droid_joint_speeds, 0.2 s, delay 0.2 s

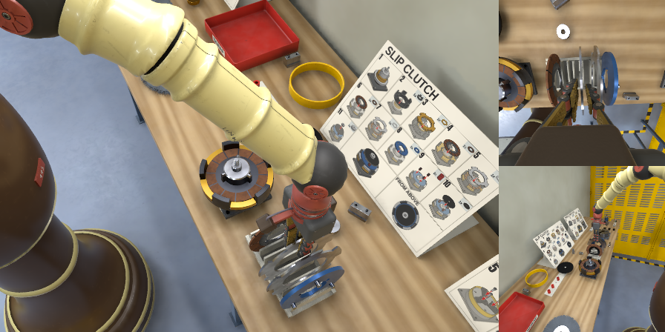R joints 17 55 18 61 -1 46 -38, 738 -222 161, -1 -1 -100, 36 -93 0, 16. Torso joints 416. Base. Camera 609 -535 962, 5 53 -84, 99 -10 0

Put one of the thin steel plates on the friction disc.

[0.00, 0.02, -0.01, -0.01, 0.00, 0.03, 0.00, 1.00, 0.000, 0.000, 0.000, 0.00]
